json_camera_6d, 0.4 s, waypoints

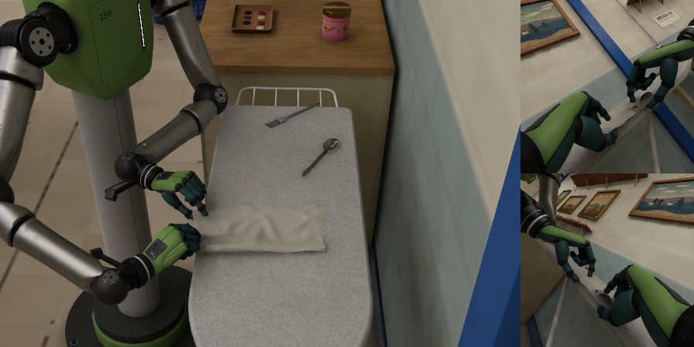R -150 155 1471, 56 15 81, 44 -88 -14, 13, tips 15 27 124, 16 67 125, 6 44 74, -10 40 66, -21 39 59. L -141 94 1543, 67 74 5, -52 41 75, 12, tips 16 -28 125, 15 -66 125, 6 -43 74, -10 -40 66, -21 -39 60. Camera 1924, -1 -78 -62
{"right": {"position": [-0.150, 0.155, 1.471], "rotation": [-0.697, -0.440, 0.566, 0.444, -0.885, -0.142], "gripper": 0.013, "thumb": [0.015, 0.027, 0.124], "index": [0.016, 0.067, 0.125], "middle": [0.006, 0.044, 0.074], "ring": [-0.010, 0.040, 0.066], "little": [-0.021, 0.039, 0.059]}, "left": {"position": [-0.141, 0.094, 1.543], "rotation": [-0.535, 0.529, -0.659, -0.518, 0.410, 0.750], "gripper": 0.012, "thumb": [0.016, -0.028, 0.125], "index": [0.015, -0.066, 0.125], "middle": [0.006, -0.043, 0.074], "ring": [-0.010, -0.040, 0.066], "little": [-0.021, -0.039, 0.060]}}

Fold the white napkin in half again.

{"right": {"position": [-0.152, 0.160, 1.470], "rotation": [-0.697, -0.440, 0.565, 0.444, -0.885, -0.142], "gripper": 0.005, "thumb": [0.015, 0.032, 0.124], "index": [0.016, 0.059, 0.125], "middle": [0.006, 0.044, 0.074], "ring": [-0.010, 0.040, 0.066], "little": [-0.021, 0.039, 0.059]}, "left": {"position": [-0.143, 0.095, 1.546], "rotation": [-0.536, 0.527, -0.659, -0.518, 0.411, 0.750], "gripper": 0.001, "thumb": [0.015, -0.035, 0.124], "index": [0.015, -0.058, 0.126], "middle": [0.006, -0.043, 0.074], "ring": [-0.010, -0.040, 0.067], "little": [-0.021, -0.039, 0.059]}}
